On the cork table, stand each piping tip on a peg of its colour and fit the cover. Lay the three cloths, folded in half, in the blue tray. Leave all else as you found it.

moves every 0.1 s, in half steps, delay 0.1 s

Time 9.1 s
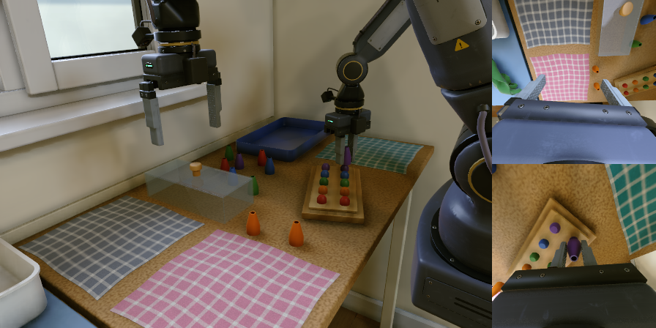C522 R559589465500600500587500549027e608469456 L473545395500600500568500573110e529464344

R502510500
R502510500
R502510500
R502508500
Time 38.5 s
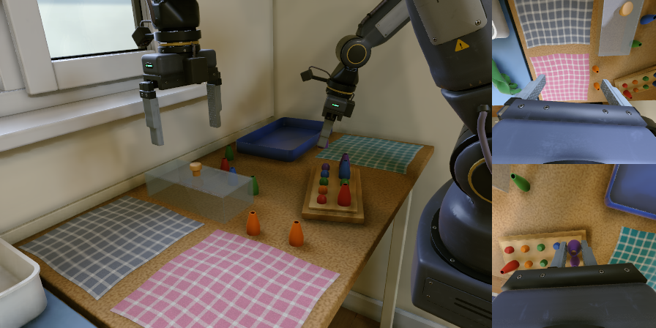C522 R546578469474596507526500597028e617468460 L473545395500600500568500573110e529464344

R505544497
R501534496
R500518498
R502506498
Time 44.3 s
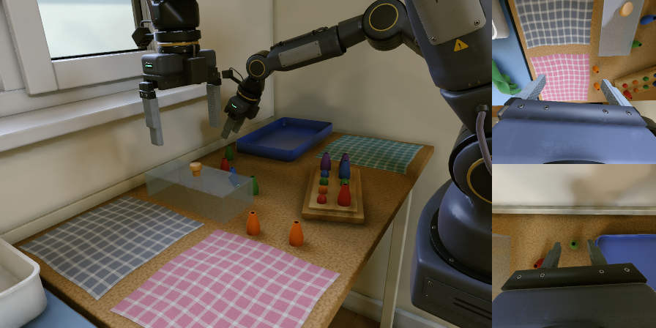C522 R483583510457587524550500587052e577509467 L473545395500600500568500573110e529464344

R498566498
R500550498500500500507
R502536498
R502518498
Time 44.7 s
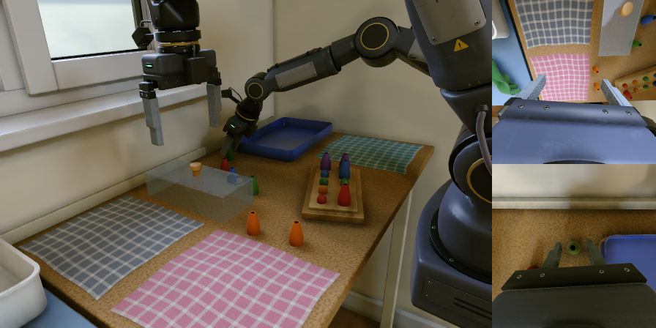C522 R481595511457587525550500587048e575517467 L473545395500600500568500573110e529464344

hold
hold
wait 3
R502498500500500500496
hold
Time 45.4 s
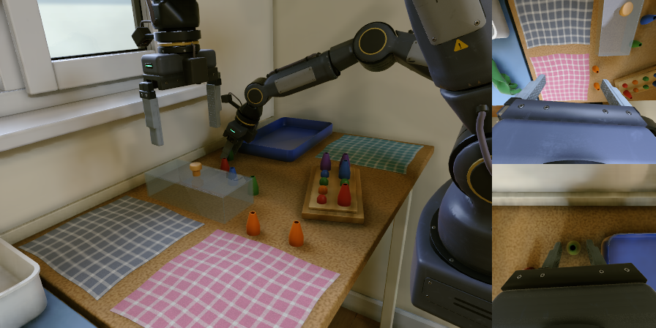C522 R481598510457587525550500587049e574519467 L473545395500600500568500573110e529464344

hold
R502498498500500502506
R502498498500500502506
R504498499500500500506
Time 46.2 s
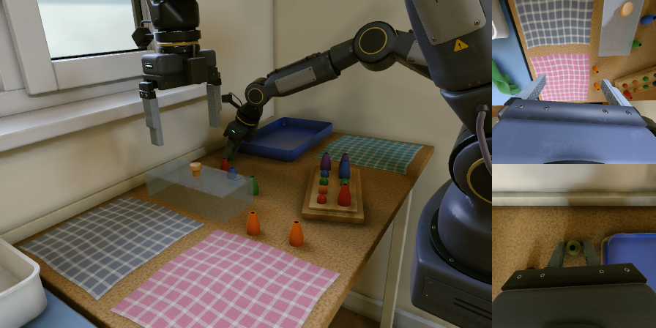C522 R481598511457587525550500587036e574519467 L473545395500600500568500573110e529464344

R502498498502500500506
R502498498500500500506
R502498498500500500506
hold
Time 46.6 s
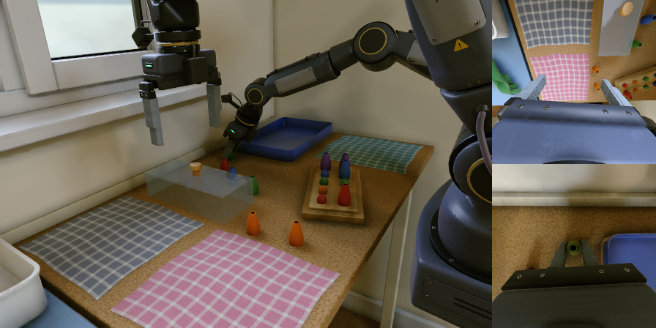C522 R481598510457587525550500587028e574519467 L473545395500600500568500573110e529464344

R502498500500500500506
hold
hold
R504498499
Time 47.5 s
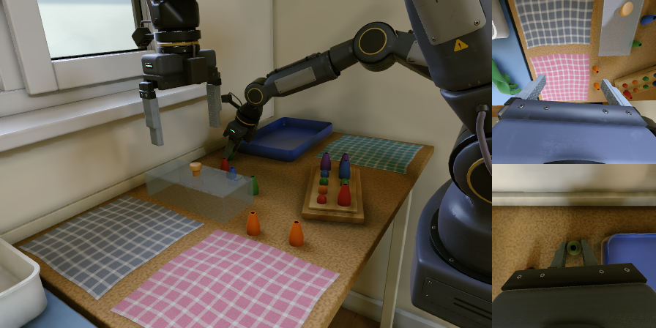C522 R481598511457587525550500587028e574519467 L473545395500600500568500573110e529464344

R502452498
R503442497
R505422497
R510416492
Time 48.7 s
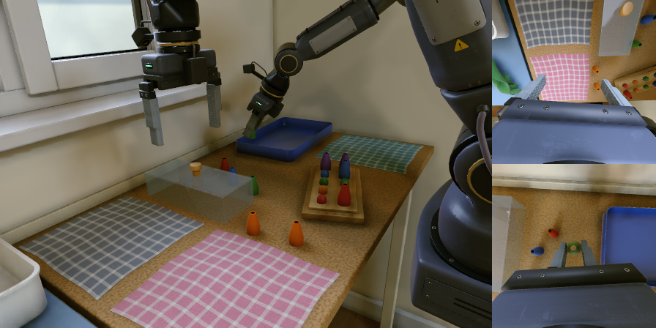C522 R500576490454586522543500590028e590485462 L473545395500600500568500573110e529464344

R565496428500490500500
R567500428500492498500
R567500428500492498500
R569500429500492500500
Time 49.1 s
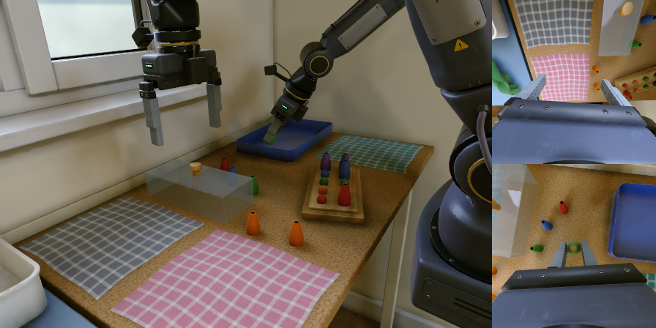C522 R513575475453586519537500593028e598474455 L473545395500600500568500573110e529464344

R569500427500492500500
R569500425498492500500
R569502429498492500500
R570504429500490500500
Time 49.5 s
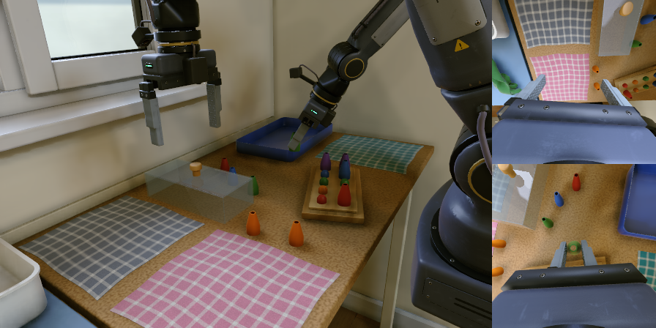C522 R527575460452586516532500595028e604466444 L473545395500600500568500573110e529464344

R566512432500492498500
R551520442500494498500
R535536461
R516544483500498500500
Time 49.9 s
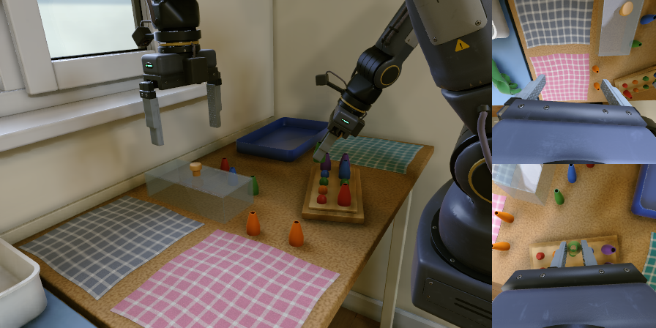C522 R539579447452586513527500596028e607461431 L473545395500600500568500573110e529464344

R507544495
R504534501
R504518501
hold
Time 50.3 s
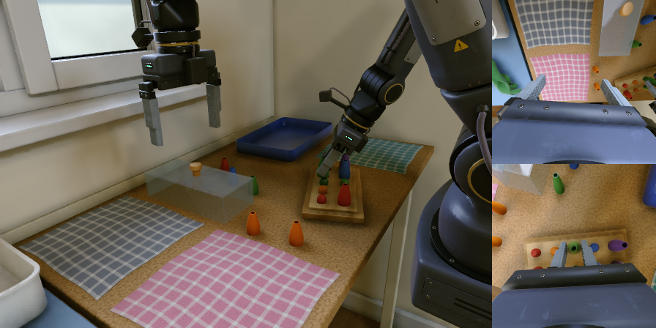C522 R540587446452587513526500596028e598464423 L473545395500600500568500573110e529464344

hold
hold
R502500498
R500504498
R500508498
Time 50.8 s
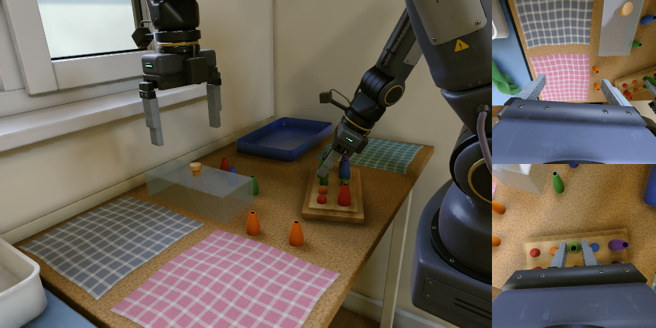C522 R540587446452587513526500596028e597465423 L473545395500600500568500573110e529464344

R502510498
R504510499
R502510498
R500508500
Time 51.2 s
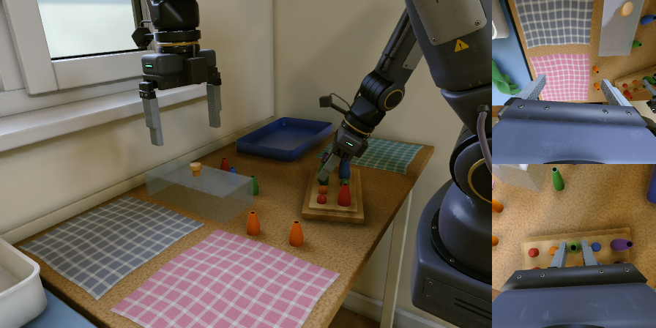C522 R540590446452587513526500596028e594467421 L473545395500600500568500573110e529464344

R500508502
R500508502
R500508500
hold
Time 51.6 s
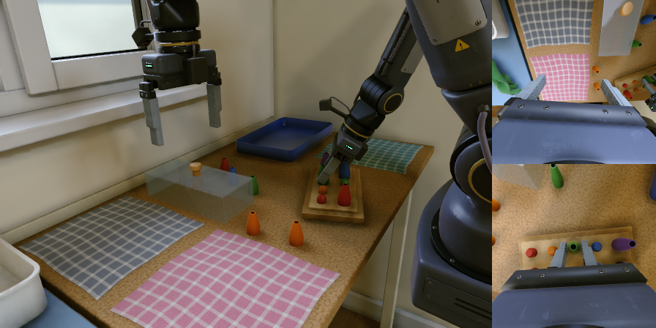C522 R540592446452587513526500596028e592468421 L473545395500600500568500573110e529464344

R502498500
R500498500
hold
hold
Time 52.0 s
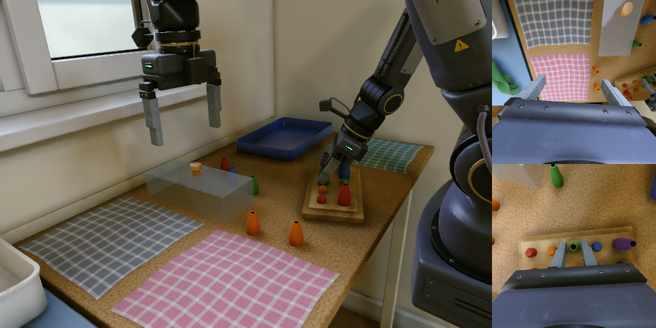C522 R540592446452587513526500596028e592468420 L473545395500600500568500573110e529464344

hold
hold
R500498500500500502514
R500498500500500502508
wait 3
R502500500
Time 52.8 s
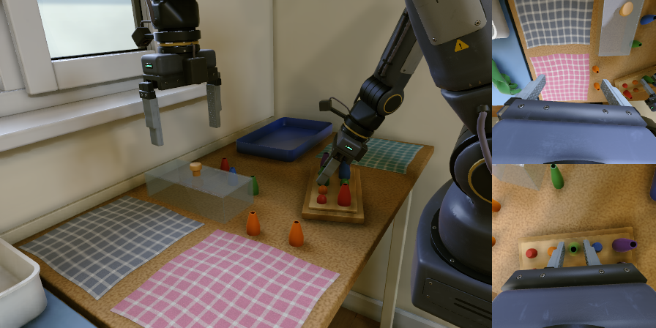C522 R540592446451586513526500596036e592468420 L473545395500600500568500573110e529464344

hold
hold
R502486500 L505500505500504500500
R502470498500500500504 L508502510500508500495
R502452500 L511506517500512500500
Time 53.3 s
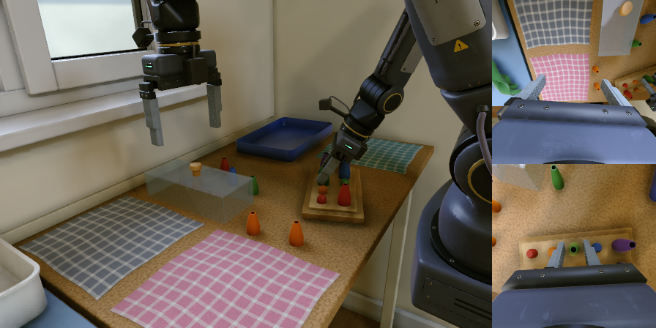C522 R540590446451586513526500596036e592468421 L473546395500600500570500572110e529464344

R503442503 L513508523500514500489
R505430503 L516510530500520500500
R509424506 L519512537500524502494
R515434517496512499500 L521514537500524502500
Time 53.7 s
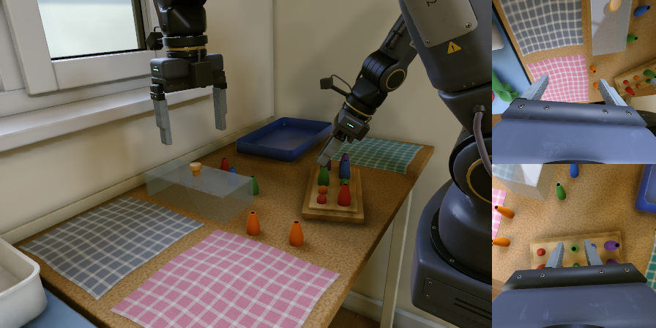C522 R540578446451586513527500596040e606461428 L476548400501600500578500563093e527465346

R523450527493524496500 L523514538500524500495
R530472533491530496500 L521514535500526500500
R533486536491534496500 L519514535502526500495
R535494536489534496500 L519516535502524500500
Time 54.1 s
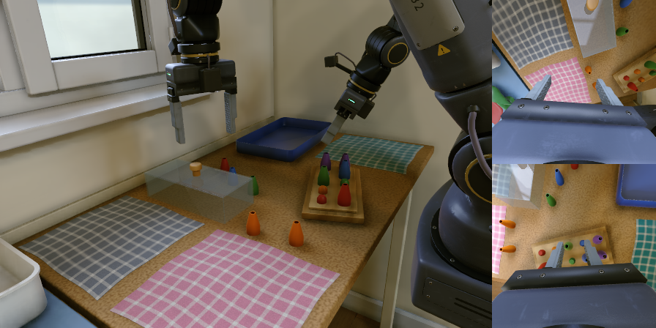C522 R544569451455588516539504592040e620457435 L479550407500600500587500550088e526466350

R535492538489536496504 L519516537500524500494
R537490539490536498500 L517514536500524500500
R539488539490536498500 L517512536500526500495
R539490537489534496500 L519512535500524500500
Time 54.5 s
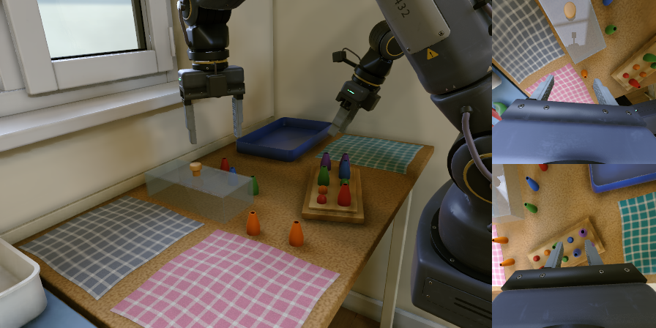C522 R552567460463591520564510576044e625456436 L483554416500600500595500532072e524468354

R537492539489534496500 L521516535500524500495
R534492540491534496500 L521516535502524500500
R534492542491534496500 L521514535502526500494
R536492541489534496500 L519512535500526500500
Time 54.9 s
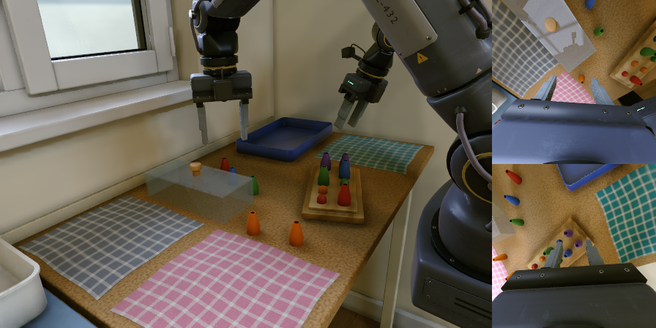C522 R559565469470593521581513558044e629456438 L487558423500600500599500514062e522470359

R536490541489536496500 L519514535500526500495
R537488539491536496500 L520512533500524500500
R537488537491534496500 L520512533500524500494
R537488537491534496500 L519514535500524500500
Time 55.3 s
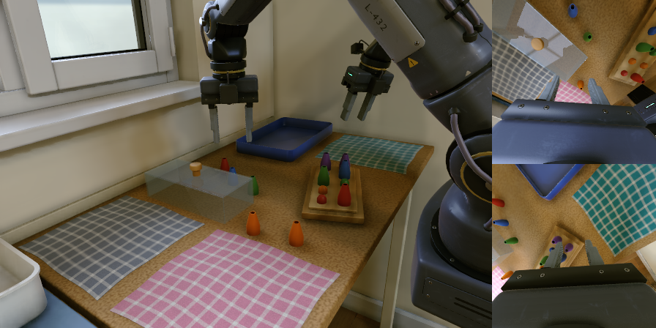C522 R566563477478596520593514534044e632456440 L490561431500600500600500496051e521473364

R535488536491534496504 L519516537502526500495
R535488536489534496500 L519516535502526500500
R537490537489536496500 L521518535500524500500
R538492535491534496500 L521516537500524500500
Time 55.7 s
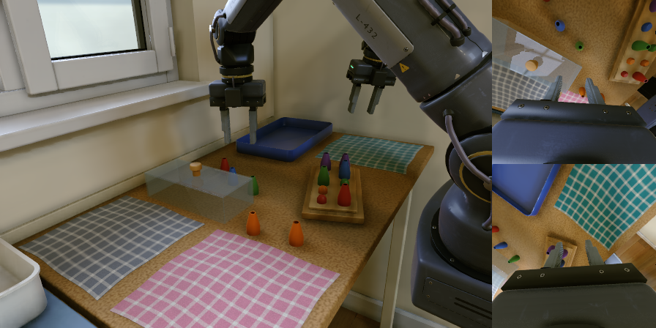C522 R573561485486598517599513509046e634456441 L494564438501600500597500478045e519476369

R538492535491534496497 L520514539500524500500
R538490535491536496500 L519516537502526500500
R536490532489536496500 L518522532502524500500
R534490534489534496500 L515530526500520500500
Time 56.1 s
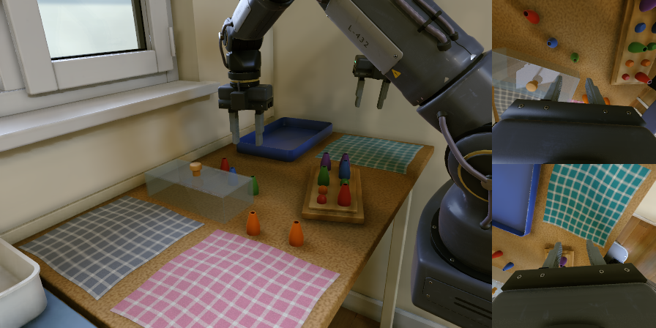C522 R581560493492599512598510483048e634457443 L498568446501600500592500461045e518480376

R531490535491534496500 L512536519500514500500
R531490535491534496500 L508544510
R533490536491534496500 L505548503502502500500
R532492533490530498500 L502548498
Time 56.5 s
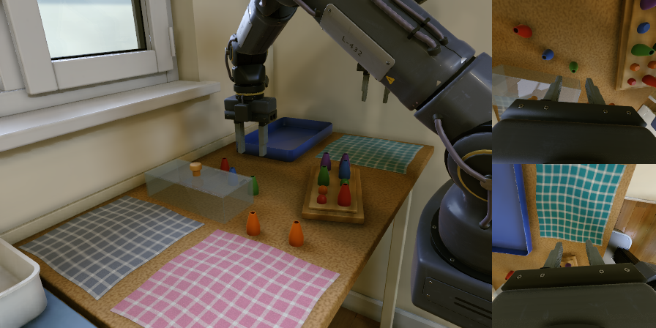C522 R588558500498600506591504459045e632458445 L500576450501600500588499453045e517484381

R527492528492524498500 L501542496
R520492521495518497500 L499532496
R514494513497514497500 L499522496
R507496506 L499512496
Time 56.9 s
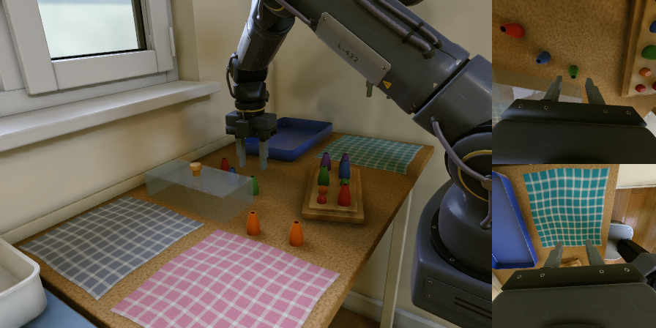C522 R592556506500600501583500444045e630459448 L500585450501600500588500453045e515487383

hold
hold
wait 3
R499498496 L502496498
hold
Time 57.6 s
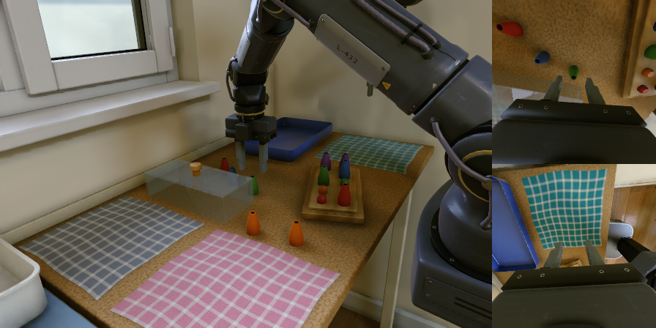C522 R593556507500600500582500443045e630459449 L500586450501600500588500453045e515488383

hold
hold
L500504498
L500510498
L500520500
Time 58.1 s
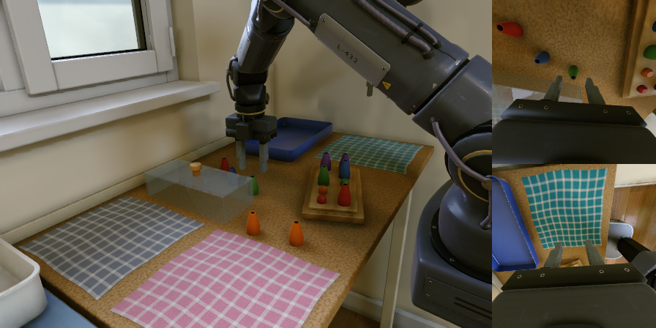C522 R593556506500600500582500443045e630459448 L500585450501600500588500453045e515488383

L500528500
L500536500
L500540498
L500540498
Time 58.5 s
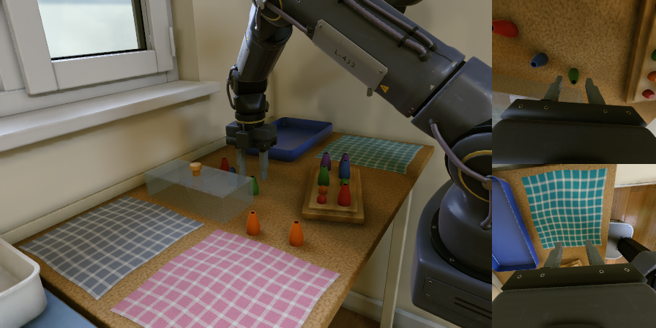C522 R593556506500600500582500443045e630459448 L500591450501600500588500453045e514491385

L501536496
L498526498500500502500
L500518498
hold
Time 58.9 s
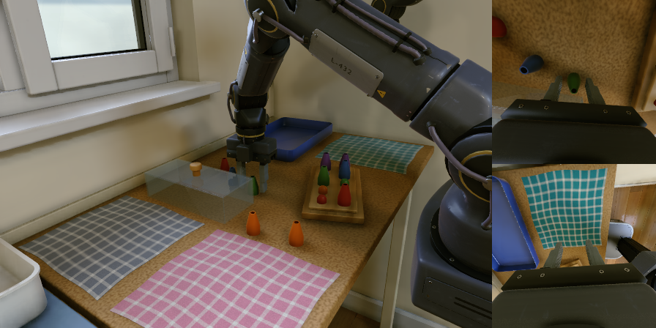C522 R593556506500600500582500443045e630459448 L499599450500600500588500453045e513494387

L502500498
hold
hold
L500498498500500500496
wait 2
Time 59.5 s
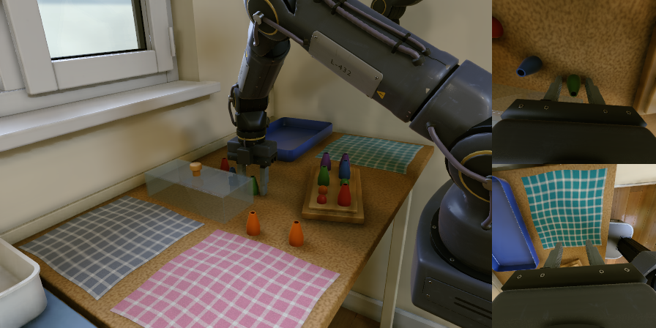C522 R593556506500600500582500443045e630459448 L500600450500600500588500453045e513495388

hold
L500498498500500500496
hold
L500498498500500500496
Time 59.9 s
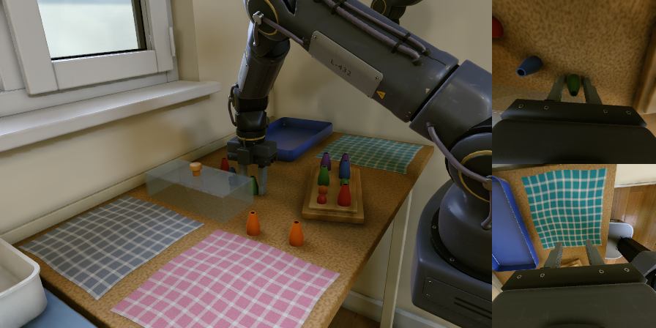C522 R593556506500600500582500443045e630459448 L499600450500600500588500453037e513495388

hold
L502500498500500500496
hold
L500498498500500500496
